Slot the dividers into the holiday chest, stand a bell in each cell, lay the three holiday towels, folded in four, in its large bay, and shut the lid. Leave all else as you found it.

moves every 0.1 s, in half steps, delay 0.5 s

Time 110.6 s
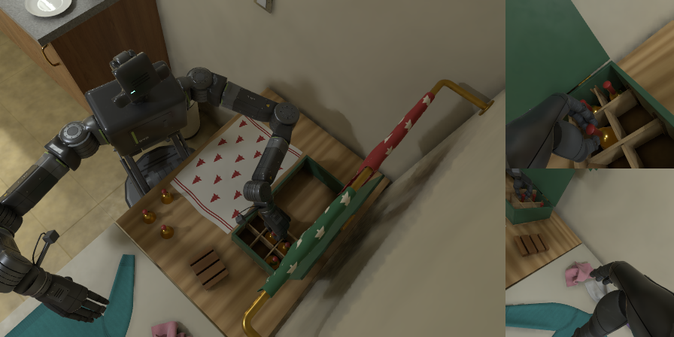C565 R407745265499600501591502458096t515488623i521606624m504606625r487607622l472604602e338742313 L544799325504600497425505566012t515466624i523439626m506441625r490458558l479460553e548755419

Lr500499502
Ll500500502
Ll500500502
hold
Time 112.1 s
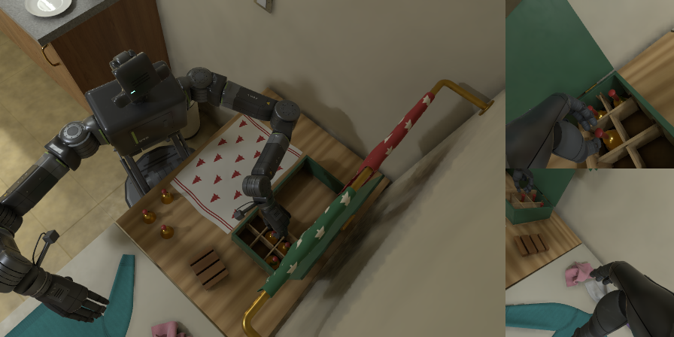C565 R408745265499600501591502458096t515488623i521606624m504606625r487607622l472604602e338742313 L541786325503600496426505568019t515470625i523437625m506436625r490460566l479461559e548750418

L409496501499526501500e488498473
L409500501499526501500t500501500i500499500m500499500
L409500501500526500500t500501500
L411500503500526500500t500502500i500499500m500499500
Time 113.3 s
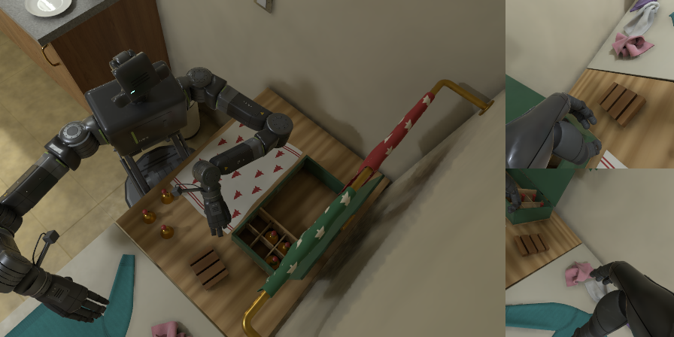C565 R407745265499600501591502458096t515488623i521606624m504606625r487607622l472604602e338742313 L486784325502600495470505595025t515473625i523433625m506433625r490460566l479461559e539748400

L415500504499524501500m500499500
L421508504499522501500
L436522503500518500500e467510471
L453538503500512500500e475518480
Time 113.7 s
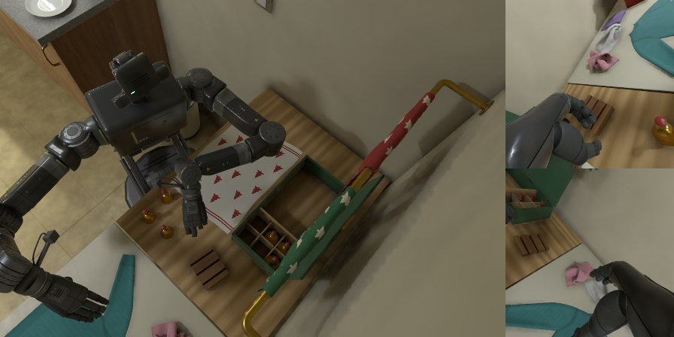C565 R407745265499600501591502458096t515488623i521606624m504606625r487607622l472604602e338742313 L466784326501600495488505599027t514474625i523432625m506432625r490460566l479461559e531748390

L475552502499506501500e486530491
L489562503e493538498
L496552501500502500500
L500536503
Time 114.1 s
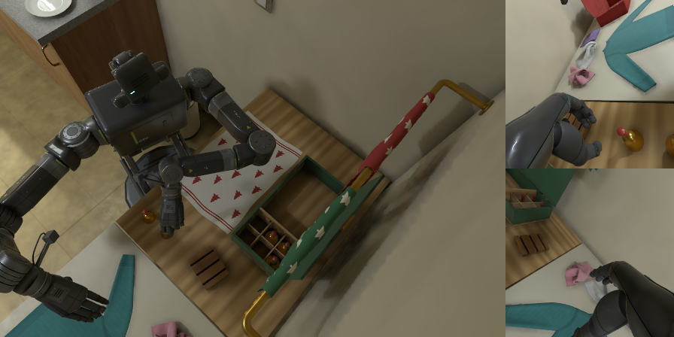C565 R407745265499600501591502458096t515488623i521606624m504606625r487607622l472604602e338742313 L448785327500600495506505600029t514475625i523431625m506431625r490460566l479461559e523749383

L500518503
hold
hold
hold
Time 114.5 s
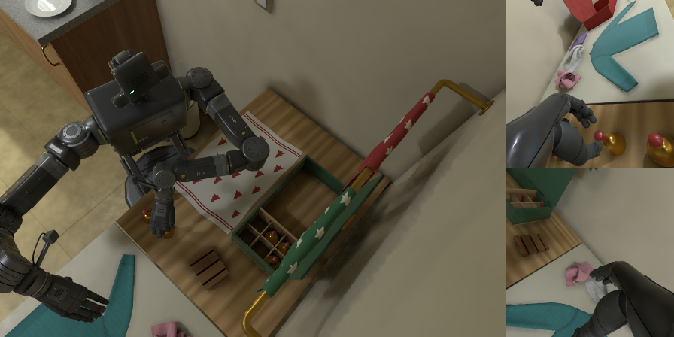C565 R408745265499600501591502458096t515488623i521606624m504606625r487607622l472604602e338742313 L443797327499600495510505599029t514475625i523431625m506431625r490460566l479461559e521756382

L503498503t501499500i500501500m500501500
L503500503t501494499m500502499l500500499
Lt500497500m500502500l501500500
Lt500495500i500504500m500505500
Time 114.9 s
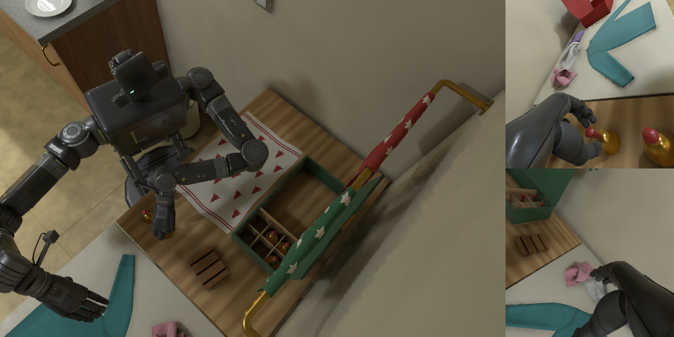C565 R407745265499600501591502458096t515488623i521606624m504606625r487607622l472604602e338742313 L443800327500600495510505599029t514475625i523431625m506431625r490460566l479461559e521757382

Lt500497500l500500501
Lt500496500i500504500m500505500
Lt500496500i500504500m500505500
Lt500496500i500504500m500505500
Lt500496500i500504500m500505500
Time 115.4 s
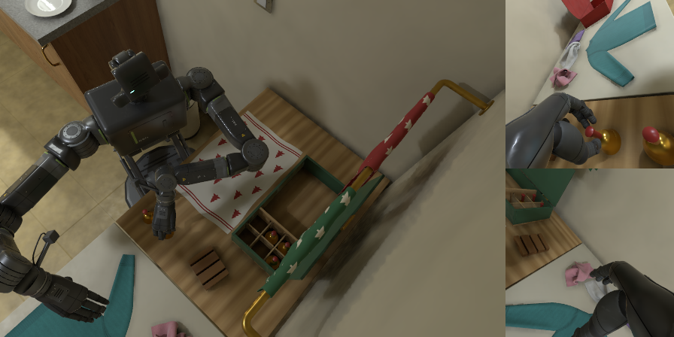C565 R407745265499600501591502458096t515488623i521606624m504606625r487607622l472604602e338742313 L443801327500600495510505599023t515471624i523433625m506433625r490460566l479461559e521758382

Lt500496500i500504500m500505500
Lt500501500i500504500m500503500
Li500504500m500500499
Li500504500
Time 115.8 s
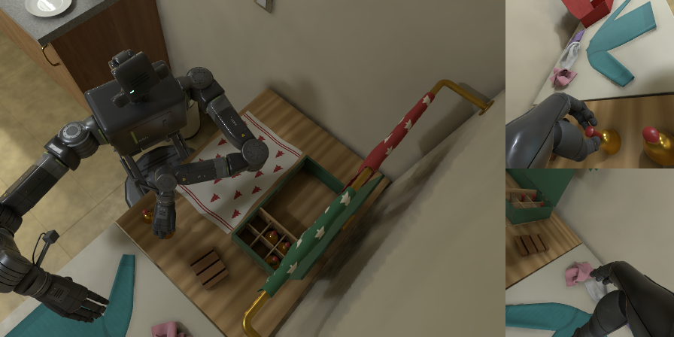C565 R407745265499600501591502458096t515488623i521606624m504606625r487607622l472604602e338742313 L443801327500600495510505599012t515466624i524438625m506440625r490460566l478461560e521758382

Li500505500
Li500505500
Lt500495499i500501499m500501500
Lt501490497i499501498m500503499r500500498l501500498
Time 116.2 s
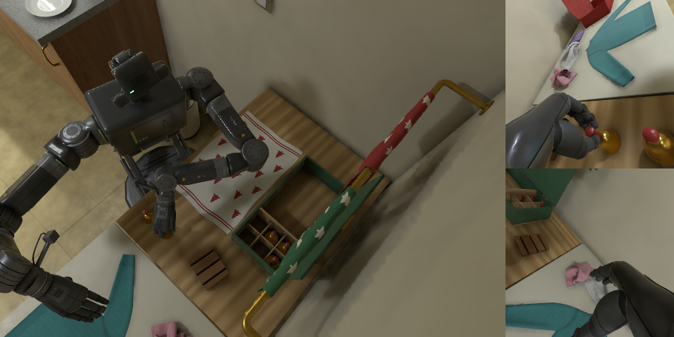C565 R407745265499600501591501458096t515488623i521606624m504606625r487607622l472604602e338742313 L443801327500600495510505599009t515467625i524443625m506442626r490460566l478461560e521758382

Lt501492498i499500499m500502499r500500497
Li499502499m500503499l501500497
L501486501t500493498i499504499m499505498r500500497l501500497
L501464501r500500497
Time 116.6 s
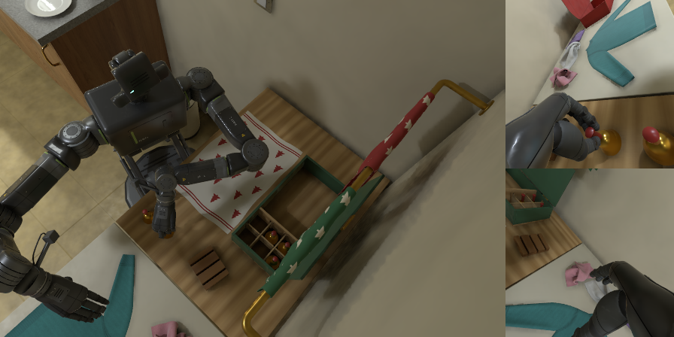C565 R407745265499600501591501458096t515488623i521606624m504606625r487607622l472604602e338742313 L443801327500600495510505599008t515467625i524447626m506442625r490460566l478461560e521758382

L501438501t500492498r500500497l500500498
L501420504r500500497l500500498
L503412503t501491497m500505498l500500498e500446494
L504408501t501490497i499505499r500499497l500499498e499442496
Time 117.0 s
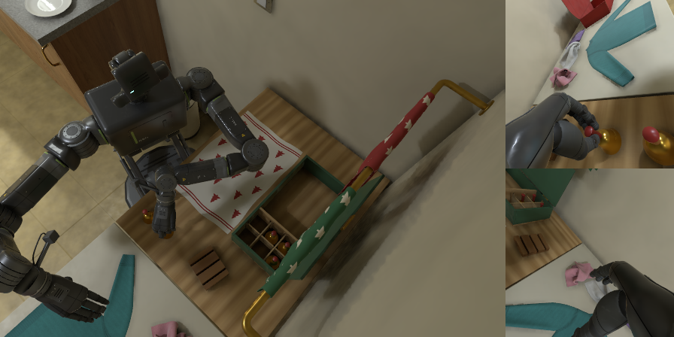C565 R407745265499600501591502458096t515488623i521606624m504606625r487607622l472604602e338742313 L443800327500600495510505599006t516464624i523445625m506442625r490460563l479461557e521757382

L514418500500496500500t501489496i499505498m500506497l500499498e501452501
L530434499500490500500e510464510
L550456497500484500500i499505498m500507497r499499499l500499499e521478519
L568474493500478500500l500499499e526488524
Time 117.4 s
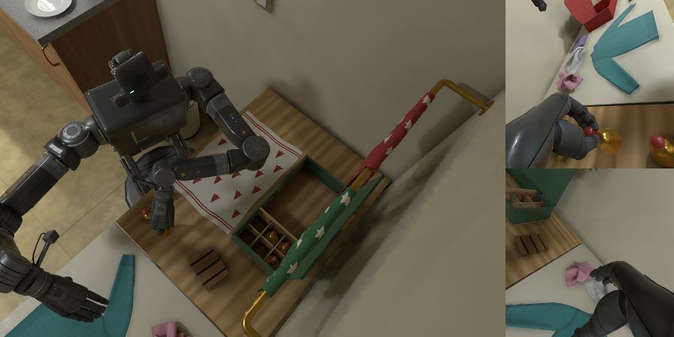C565 R407745265499600501591502458096t515488623i521606624m504606625r487607622l472604602e338742313 L444785327499600495510505599005t515464624i523446625m506443625r490460559l479461554e521749382

L581488491500476500500e532498530
L588496490500474500500t500489497r500498499l500499499e536504535
L591498490500472500500e532502533
L589498489500470500500e528500532
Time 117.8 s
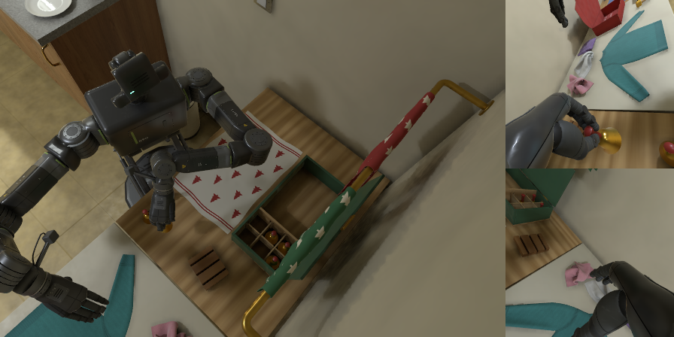C565 R407745265499600501591501458096t515488623i521606624m504606625r487607622l472604602e338742313 L450772326500600495504505600004t516463624i523447625m506443625r490459557l479460552e524741383

L588498487500472500500
L591498487500472500500
L594498487500472500500
L594496487500472500500
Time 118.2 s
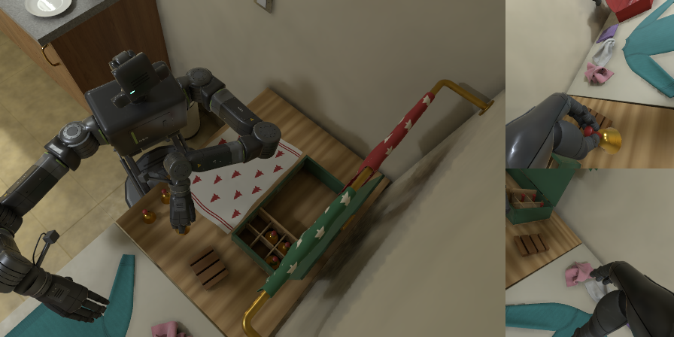C565 R408745265499600501591502458096t515488623i521606624m504606625r487607622l472604602e338742313 L468771323500600495485505599004t515463624i523447625m506443625r490457556l478458551e531741390

L592494489500472500500
L591494490499472499500
L592494489499470499500e511494517
L591496487500470500500e508490514
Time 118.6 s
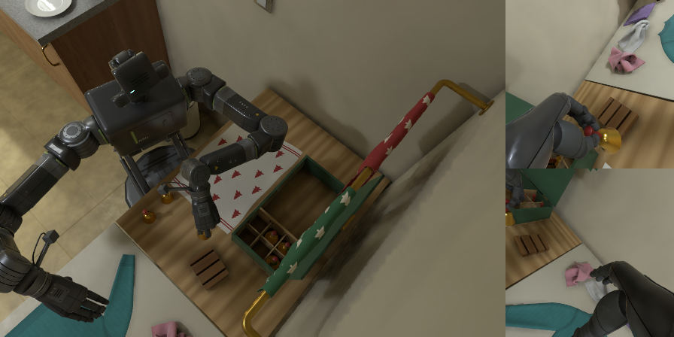C565 R407745265499600501591501458096t515488623i521606624m504606625r487607622l472604602e338742313 L487771319501600495465505594004t515463624i523447625m506443625r490457556l478458551e536741397

L589496486500472500500
L589498489499472499500
L584506491499474499500
L572516494500478500500
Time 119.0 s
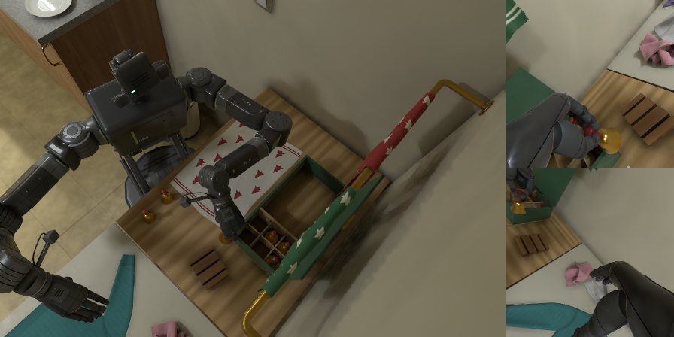C565 R407745265499600501591502458096t515488623i521606624m504606625r487607622l472604602e338742313 L506770316502600496446505584004t515463624i523447625m506443625r490457556l478458551e540741401

L554530495500484500500
L534540498499488499500
L518544502
L508538503
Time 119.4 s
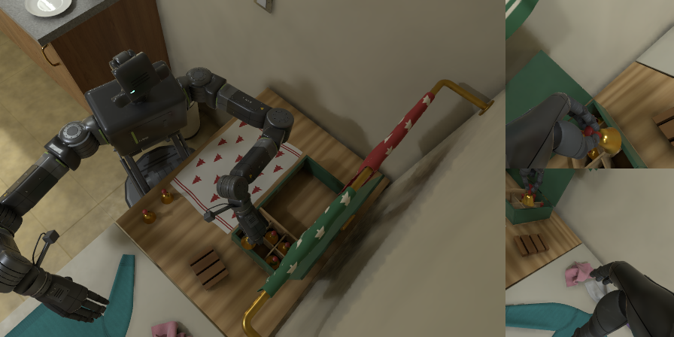C565 R408745265499600501591501458096t515488623i521606624m504606625r487607622l472604602e338742313 L525770313503600496431505572004t515463624i523447625m506443625r490457556l478458551e541741403

L501524504
L499510504
hold
hold
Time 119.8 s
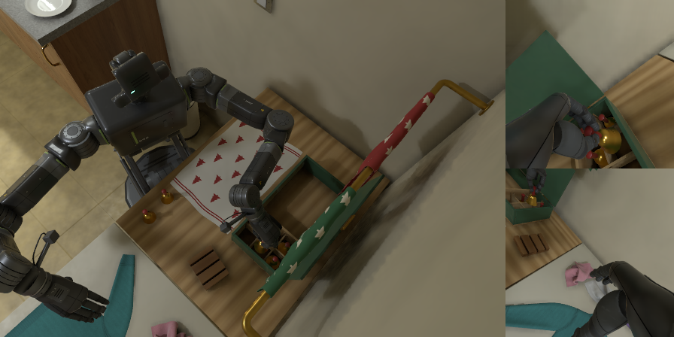C565 R408745265499600501591502458096t515488623i521606624m504606625r487607622l472604602e338742313 L533779312503600497424504565004t515463624i523447625m506443625r490457556l478458551e541745404

Lt499490496m500508496
L499498501
L497500500
L496504501
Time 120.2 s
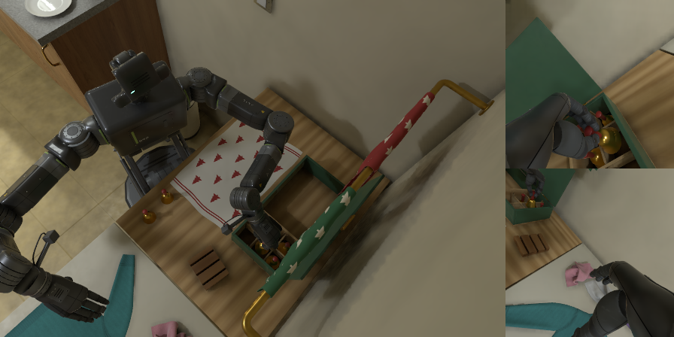C565 R407745265499600501591501458096t515488623i521606624m504606625r487607622l472604602e338742313 L534782312503600496424505565004t515463624i523447625m506443625r490457556l478458551e542747404

L497508503
L499510501
L500510503
L500508503
L500508503500500500500e499498496
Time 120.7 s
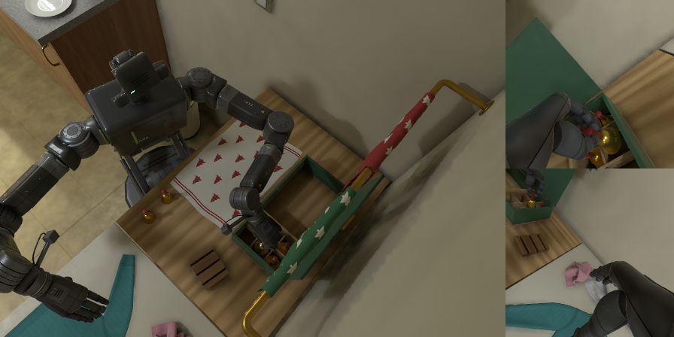C565 R407745265499600501591502458096t515488623i521606624m504606625r487607622l472604602e338742313 L533783312503600496424505565004t515464624i523447625m507443625r490457556l478458551e541748404

L500508503
L500508503
L500510503
L501510501
